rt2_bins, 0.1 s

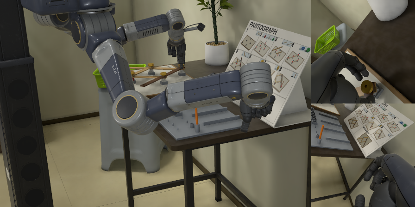R 359 -522 134, 6 30 -95, 70 67 26, 16, tips 18 25 107, 17 69 107, 6 43 74, -10 40 66, -22 39 60. L 637 336 65, 0 0 -100, -48 -88 0, 37, tips 15 -21 124, 24 -72 125, 7 -73 125, -10 -41 63, -21 -39 57. Base. Camera -366 -1539 629, 40 86 -33, 90 -44 -6

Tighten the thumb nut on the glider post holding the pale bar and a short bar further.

0 128 128 128 128 128 128 212 128 128 128 128 128 128 128 128 128 128 128 128 128 128 128 128 128 128 128 128 128 157 128 128 128 128 128 128 128 128 128 128 128 128 128 128 128 128 128 128
